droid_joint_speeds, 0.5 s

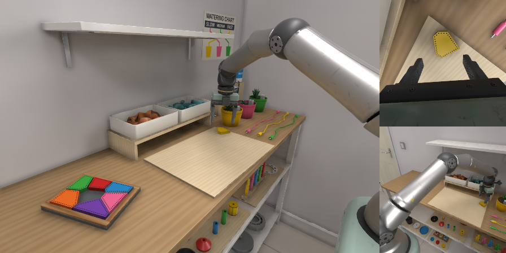R joints 18 56 -20 61 19 66 15, 636 -313 74, 0 1 -100, -79 -61 -1, 80. Torso joints 500. Base. Camera 178 523 401, 57 -74 -36, -78 -62 3

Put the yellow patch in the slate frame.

[0.04, 0.07, 0.01, -0.07, 0.00, 0.01, -0.03, 0.27, 0.000, 0.000, 0.000, 0.000]
